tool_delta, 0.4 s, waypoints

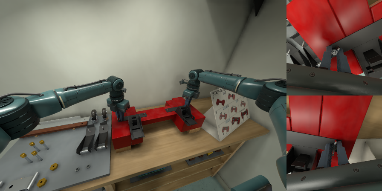R 294 385 517, -1 100 1, 77 0 64, 14. L -129 385 399, -1 100 0, 89 1 -45, 14. Base. Head -15 31. Camera 526, 0 52 86, 100 0 0

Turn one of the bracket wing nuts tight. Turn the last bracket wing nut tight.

R500500500500500614486 L500501500500500615486 B500500500
